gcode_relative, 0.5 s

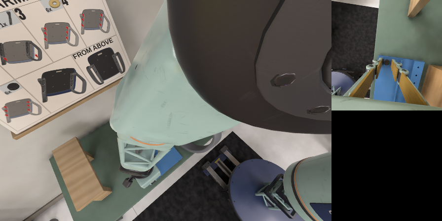R 549 -546 41, 0 0 -100, -1 -100 0, 37. Base. Camera 544 -409 841, -31 -39 -87, -78 63 -1

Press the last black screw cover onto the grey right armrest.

G91 G1 X0.0 Y0.0 Z0.0 A0.0 B0.0 C0.0 S13.6
